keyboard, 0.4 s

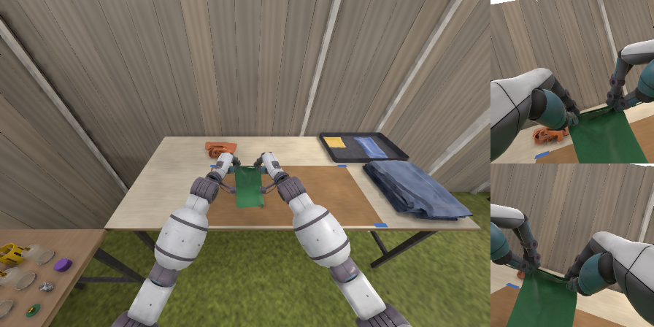R 62 551 599, -39 70 60, 0 -65 76, 0, tips 17 48 154, 30 62 155, 6 66 154. L -44 551 600, 39 70 60, 0 65 -76, 0, tips 19 -52 154, 30 -66 156, 6 -65 155. Base. Head 0 42. Camera 1550, 0 67 74, 100 0 0

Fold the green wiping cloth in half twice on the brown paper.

R> f25 w34 k1 L> f25 w33 k1
